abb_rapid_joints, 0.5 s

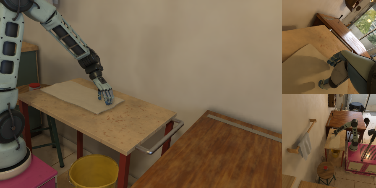R joints -9 7 -15 128 -48 50 116, 696 -213 825, 0 0 -100, 3 -100 0, 53, tips 13 7 104, 17 72 106, 4 73 105, -10 72 102, -24 78 91. Camera -99 -902 1304, 79 48 -38, 55 -83 10
MoveAbsJ [-8.9,7.4,-15.0,128.0,-47.5,50.3,115.6], vmax, fine, tool0;
g_MoveTo 53.0;
Set_thumb [12.7,6.8,104.5];
Set_index [17.3,71.9,105.7];
Set_middle [3.7,73.0,105.4];
Set_ring [-10.3,72.0,101.7];
Set_little [-23.6,77.6,90.7];

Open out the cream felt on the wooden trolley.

MoveAbsJ [-8.9,8.2,-15.1,128.6,-48.2,49.2,116.8], vmax, fine, tool0;
g_MoveTo 50.4;
Set_thumb [12.7,8.1,104.4];
Set_index [18.2,71.3,105.3];
Set_middle [2.8,70.9,105.1];
Set_ring [-10.4,71.6,101.7];
Set_little [-23.5,73.7,91.4];
